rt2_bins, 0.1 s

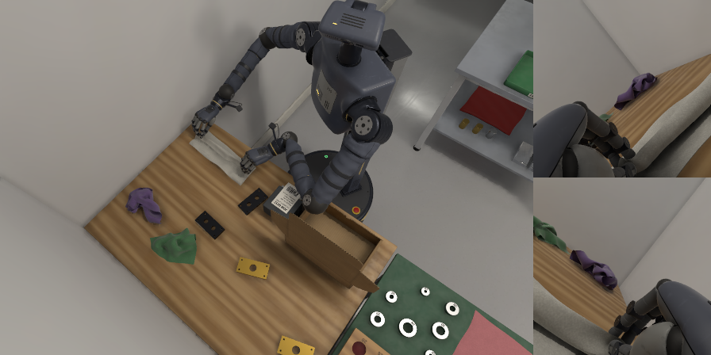R 585 -240 36, 56 32 -77, 67 38 64, 0, tips 15 41 123, 21 56 126, 4 57 125, -13 56 122, -29 60 110. L 461 -9 35, 59 1 -81, -81 -2 -59, 0, tips 15 -41 123, 21 -56 126, 4 -55 125, -13 -58 123, -29 -58 110. Base. Camera 586 725 1386, -13 -43 -89, -93 37 -5

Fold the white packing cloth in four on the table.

0 127 128 129 128 128 128 174 128 127 129 128 130 128 128 132 129 128 126 127 127 130 128 128 128 128 128 128 128 170 128 129 128 128 126 127 128 126 127 128 128 128 129 129 128 128 128 128
